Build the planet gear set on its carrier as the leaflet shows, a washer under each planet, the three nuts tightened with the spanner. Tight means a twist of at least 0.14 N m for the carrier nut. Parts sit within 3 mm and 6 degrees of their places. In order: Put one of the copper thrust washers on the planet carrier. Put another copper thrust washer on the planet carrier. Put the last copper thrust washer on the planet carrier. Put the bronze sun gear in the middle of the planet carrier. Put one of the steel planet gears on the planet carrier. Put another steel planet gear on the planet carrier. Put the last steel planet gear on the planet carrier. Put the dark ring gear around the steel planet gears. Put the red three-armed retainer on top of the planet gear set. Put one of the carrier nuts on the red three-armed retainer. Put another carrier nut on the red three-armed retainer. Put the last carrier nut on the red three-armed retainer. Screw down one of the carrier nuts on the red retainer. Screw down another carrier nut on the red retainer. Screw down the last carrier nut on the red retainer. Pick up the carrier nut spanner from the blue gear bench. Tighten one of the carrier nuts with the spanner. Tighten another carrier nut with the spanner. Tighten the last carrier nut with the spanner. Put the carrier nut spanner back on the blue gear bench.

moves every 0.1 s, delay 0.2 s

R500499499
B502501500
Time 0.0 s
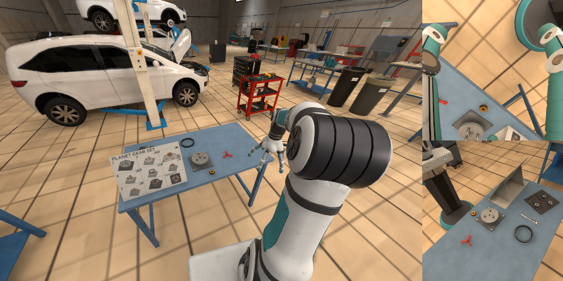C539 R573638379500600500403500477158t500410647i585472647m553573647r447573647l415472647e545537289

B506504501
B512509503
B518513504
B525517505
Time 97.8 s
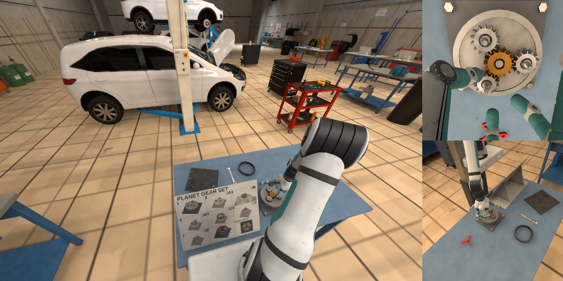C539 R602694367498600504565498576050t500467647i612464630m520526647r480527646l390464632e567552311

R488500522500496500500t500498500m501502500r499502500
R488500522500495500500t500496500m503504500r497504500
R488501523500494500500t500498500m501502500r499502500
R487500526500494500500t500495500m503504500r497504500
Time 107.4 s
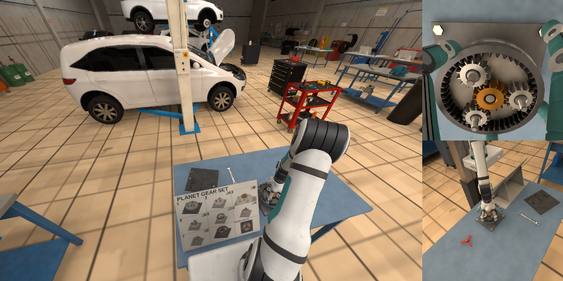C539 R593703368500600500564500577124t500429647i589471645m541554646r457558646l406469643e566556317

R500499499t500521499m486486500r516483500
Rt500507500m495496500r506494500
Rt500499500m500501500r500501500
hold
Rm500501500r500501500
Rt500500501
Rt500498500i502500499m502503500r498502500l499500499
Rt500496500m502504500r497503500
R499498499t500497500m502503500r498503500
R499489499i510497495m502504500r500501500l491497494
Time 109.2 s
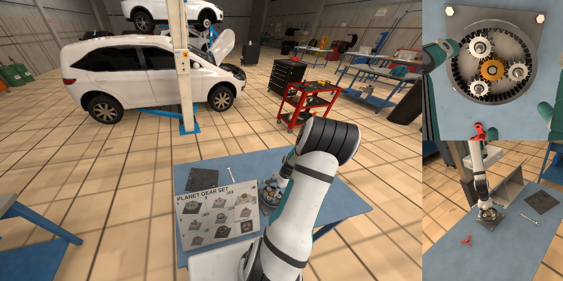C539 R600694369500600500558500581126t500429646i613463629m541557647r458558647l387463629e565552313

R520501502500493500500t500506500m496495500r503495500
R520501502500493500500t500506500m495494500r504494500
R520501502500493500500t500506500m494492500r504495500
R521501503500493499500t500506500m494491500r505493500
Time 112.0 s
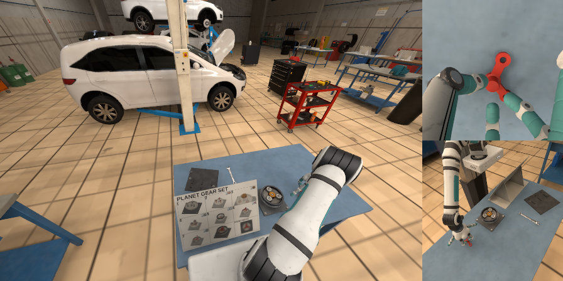C539 R653710378500600499497501600030t500477647i613464629m514519647r486519647l391465633e595584322

R499509499l496499496
R499506498
Rl497500498
R499500499
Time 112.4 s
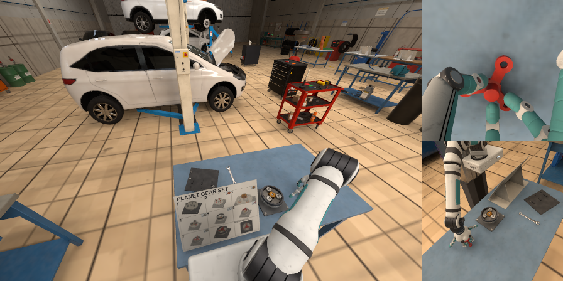C539 R653715378500600499496501600030t500477647i613464629m514519647r486519647l392464633e596588323

Rt500502500m499498500r501498500l496499496
Rt500505500m497496500r503496500
Rt500505500m497496500r503496500
Rt500505500m497495500r503496500
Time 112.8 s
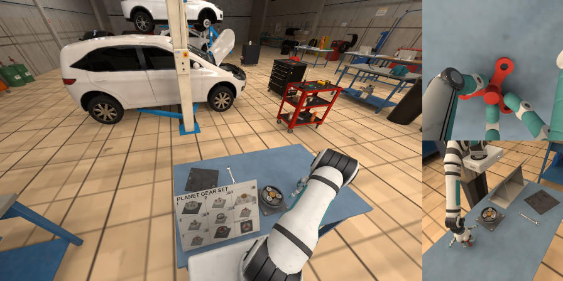C539 R653716378500600500497500600028t500478647i613464629m513518647r487518647l389464631e596588323

Rt500505500m497495500r504495500
Rt500501499m498499499r502498499
Rt500504497i499500501m496497497r504496497l502500502
Rt500508495i496501504m494494495r506494495l505501504
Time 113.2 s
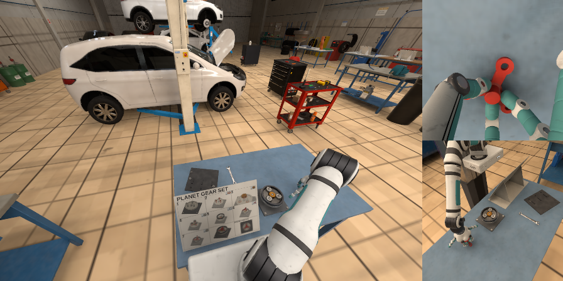C539 R653716378500600500497500600019t500484647i613464629m511514648r489514648l388464629e596588323

R500497499t500510494i493502506m493492494r507492494l506502505
R499492499t500509495i493502506l506502505
R499487500i494502505l506502505
R499487500t500507496i494502505m492494495l506502505
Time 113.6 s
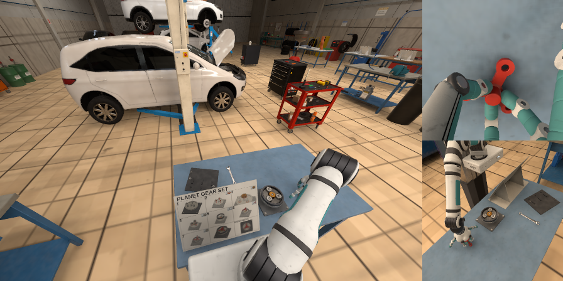C539 R653715378500600500497500600016t500486645i607465635m512512646r489513647l393465634e596588323

R499490499i494502504l506502504
R499494498i496501503l506502504
Ri497501502l507502504
Ri497501502l507502504
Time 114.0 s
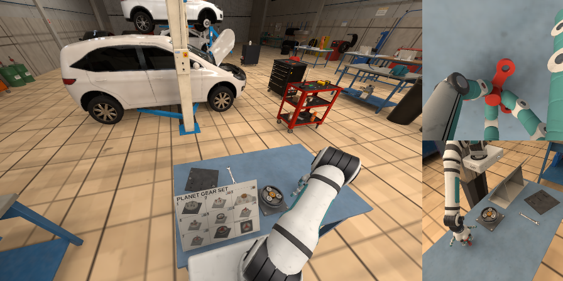C539 R653711378500600500496500600016t500486645i600468640m511512646r489513647l400467639e595586322

R500498499i499500501m493495496l506502504
R499496499i499500501l505502503
R494487498
R487477496i501500499l501500500
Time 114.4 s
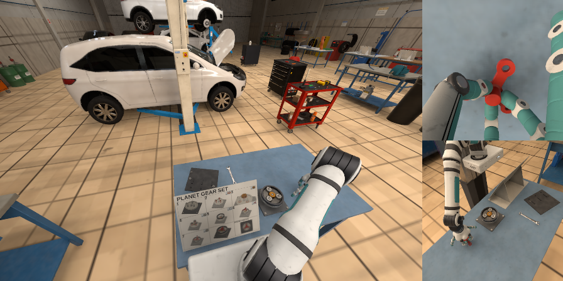C539 R653711378500600500497500600016t500486645i599468641m511512646r489513647l407470644e595585322

R474468493500499500500r508493494l501500500
R461465491500498500500
R450469491500496500500m492495496l502501501
R444477490500493501500
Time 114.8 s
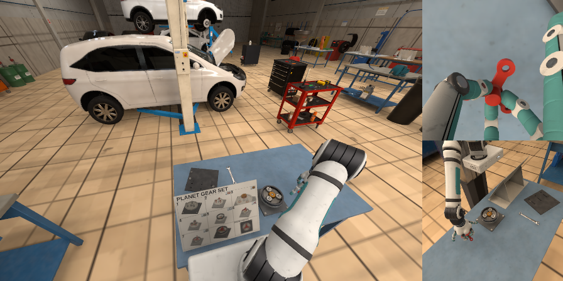C539 R645701376500600500496500600016t500486645i596469643m511512646r488513647l410470645e590576320

R442484490500492501500
R443488489500492501500
R443490488500492500500
R445493488500492500500
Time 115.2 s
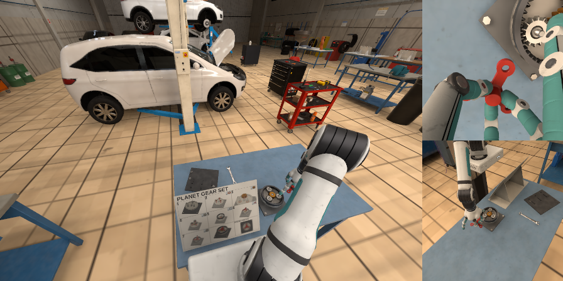C539 R621692373500600500486500599016t500486645i595469643m511512646r488513646l411471645e577560315

R453498489499495501500
R463503492499498501500
R476505495
R487504497
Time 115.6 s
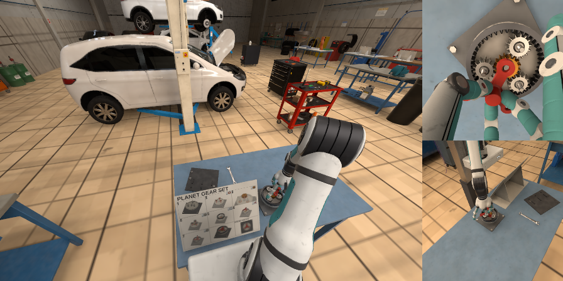C539 R599690368501600500477500597016t500486645i595469643m511512646r488513646l411471645e565551311

hold
Rt500506497m491495495r509494495
R500499499
hold
